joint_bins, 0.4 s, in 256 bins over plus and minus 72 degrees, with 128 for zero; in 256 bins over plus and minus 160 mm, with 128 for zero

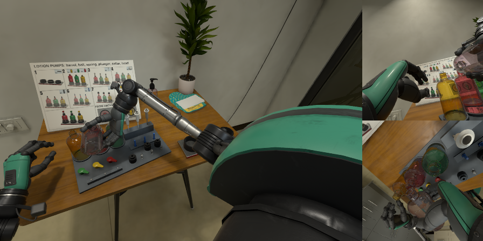R joints 44 33 -20 74 81 -91 110, 573 -178 893, 11 98 -18, -4 -18 -98, 51, tips 17 10 124, 21 75 125, 4 77 126, -12 78 122, -28 74 109. L joints 35 6 -37 60 -9 29 50, 634 -67 864, 55 -76 -35, -47 7 -88, 15, tips 15 -32 125, 24 -62 126, 6 -62 125, -10 -40 66, -22 -39 59. Torso joints 249. Base. Head -49 35. Camera 110 -67 1312, 46 -62 -63, -75 -66 9

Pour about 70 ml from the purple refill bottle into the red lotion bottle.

128 128 128 128 128 128 128 96 128 128 128 128 128 128 128 128 128 128 128 128 128 128 128 128 128 128 128 128 128 128 39 128 128 128 128 128 128 128 128 128 128 128 128 128 128 128 128 128 128 128 128 128
